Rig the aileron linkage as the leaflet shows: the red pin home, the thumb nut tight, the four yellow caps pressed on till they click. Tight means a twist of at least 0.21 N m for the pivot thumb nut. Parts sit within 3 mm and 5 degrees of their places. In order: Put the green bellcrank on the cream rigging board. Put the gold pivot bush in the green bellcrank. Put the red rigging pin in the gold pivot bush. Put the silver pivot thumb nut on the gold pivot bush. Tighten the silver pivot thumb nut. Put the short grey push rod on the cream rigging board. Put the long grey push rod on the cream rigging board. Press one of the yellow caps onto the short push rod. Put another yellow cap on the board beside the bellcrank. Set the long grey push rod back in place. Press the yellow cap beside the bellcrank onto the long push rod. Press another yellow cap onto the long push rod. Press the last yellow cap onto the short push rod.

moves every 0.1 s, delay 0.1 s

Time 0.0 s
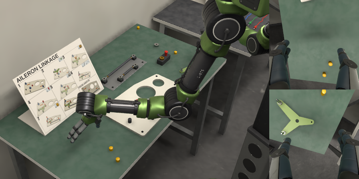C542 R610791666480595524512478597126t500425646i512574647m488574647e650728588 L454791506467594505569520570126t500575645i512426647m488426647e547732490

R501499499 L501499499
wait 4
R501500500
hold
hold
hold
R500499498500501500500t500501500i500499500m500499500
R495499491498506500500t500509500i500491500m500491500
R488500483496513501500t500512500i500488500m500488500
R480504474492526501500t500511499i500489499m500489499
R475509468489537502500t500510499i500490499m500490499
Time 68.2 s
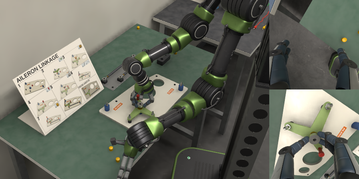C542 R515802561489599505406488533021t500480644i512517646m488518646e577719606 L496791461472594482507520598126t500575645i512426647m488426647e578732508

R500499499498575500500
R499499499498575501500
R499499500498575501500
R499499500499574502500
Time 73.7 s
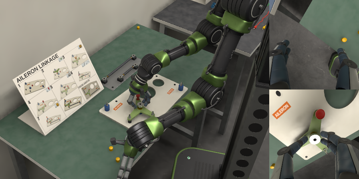C542 R514802561509599504590490541034t500474646i512525647m488525647e596729614 L496791461472594482507520598126t500575645i512426647m488426647e578732508

R502499501500520500500i500495500m500495500
R501499501500531500500t500505500i500495500m500495500
R501499501500547500500t500503498i500498499m500498499
R502500502500560500500t500508497i500496498m500495498
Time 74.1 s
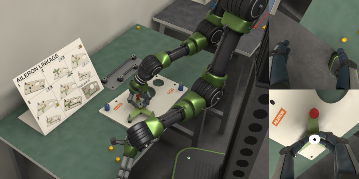C542 R514801561511599501599489509024t500479646i512519647m488520647e595729612 L496791461472594482507520598126t500575645i512426647m488426647e578732508

R502499502500570500500t500513495i500493497m500492497
R502499502501573500500t500516494i500491497m500490497
R502499502501574500500t500518493i500490497m500489496
R503499501501574500500
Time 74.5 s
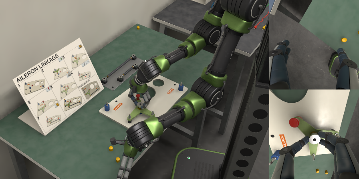C542 R514802562508599492573489433021t500480645i512518646m488518646e590725606 L496791461472594482507520598126t500575645i512426647m488426647e578732508

R503498501501574500500i500489496m500489496
R503498500501574500500
R503498500501574499500
R503498500500574499500
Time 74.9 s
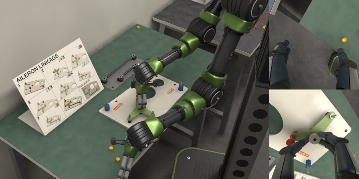C542 R515802562498599489495489401020t500481645i512518646m488518646e581719600 L496791461472594482507520598126t500575645i512426647m488426647e578732508

R503498499500574499500
R503498499500574499500
R502498499499575499500
R502498499499575499500
